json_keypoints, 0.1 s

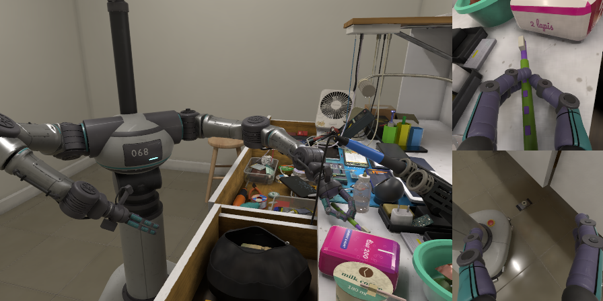R 283 -58 714, -8 78 -61, 98 18 10, 83, tips 0 -50 96, 8 49 97, -8 49 97. L 592 295 787, 89 -17 -43, -35 -85 -39, 1, tips 0 7 96, 8 -2 95, -8 -9 97. Camera 978 -223 1137, -82 47 -32, 50 87 0
{"right": {"points": [293.1, -151.7, 787.5, 232.8, -67.0, 708.5, 333.7, -48.2, 719.0], "thumb": [0.0, -49.8, 96.1], "index": [7.6, 49.0, 96.9], "middle": [-7.6, 49.0, 96.9]}, "left": {"points": [486.1, 315.7, 838.8, 588.7, 286.0, 783.2, 596.2, 304.1, 791.3], "thumb": [0.0, 6.8, 96.0], "index": [7.6, -2.2, 95.2], "middle": [-7.6, -9.3, 97.1]}}

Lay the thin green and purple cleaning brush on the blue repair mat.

{"right": {"points": [292.5, -151.3, 787.9, 232.3, -66.7, 708.7, 333.2, -47.8, 719.3]}, "left": {"points": [449.1, 326.0, 848.5, 552.6, 299.5, 793.0, 559.2, 316.7, 800.7], "thumb": [0.0, 3.3, 94.4], "index": [7.6, -1.6, 95.2], "middle": [-7.6, -3.0, 94.9]}}
